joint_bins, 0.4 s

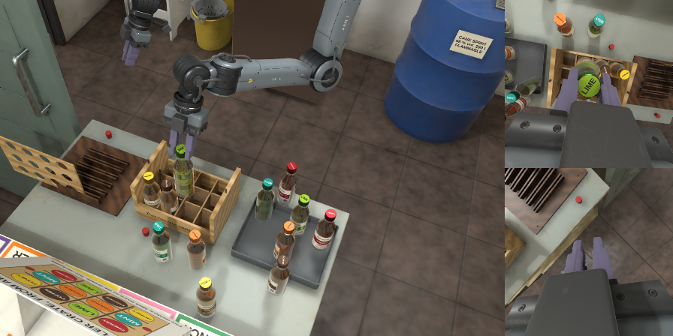R joints -11 27 -13 115 -36 -73 73, 407 -252 1125, 39 -8 -92, -21 -98 0, 15. L joints 15 9 -17 99 -2 -95 42, 552 209 1216, 32 14 -94, 41 -91 0, 29. Torso joints 788. Base. Camera 968 823 2134, -45 -40 -80, -73 68 6

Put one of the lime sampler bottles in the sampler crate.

128 128 128 128 128 128 128 40 122 132 117 94 133 169 135 48 128 128 128 128
